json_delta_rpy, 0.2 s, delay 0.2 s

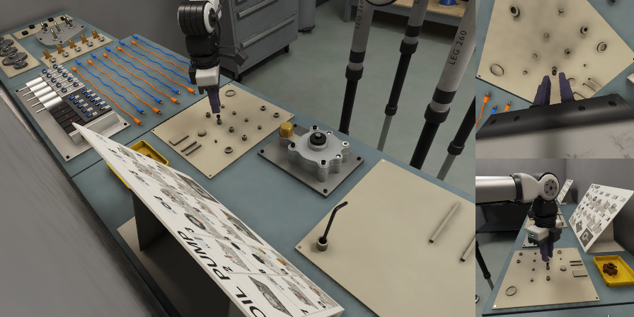R 684 -106 62, 0 0 -100, 50 87 0, 18. Base. Camera 923 521 527, -28 -65 -71, -85 51 -13

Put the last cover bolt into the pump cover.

{"arm": {"position": {"x": -0.2, "y": 0.7, "z": -2.2}}}
